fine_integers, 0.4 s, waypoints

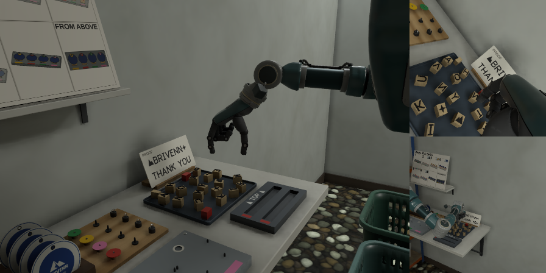R 458 -358 125, -1 0 -100, 95 32 -1, 46, tips 15 5 125, 15 87 126, 6 44 74, -10 40 66, -22 39 60. Base. Camera 87 390 412, 49 -83 -29, -87 -50 -3
45770,-35751,12500,-18326,-25444,78,4561,1526,476,12461,1533,8719,12553,593,4355,7442,-979,3973,6616,-2169,3904,6012,0,0,0

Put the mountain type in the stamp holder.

48223,-35955,7941,-18355,-25462,34,2293,1524,2080,12469,1533,7269,12554,589,4347,7429,-980,3975,6624,-2153,3860,6050,-13,12,0
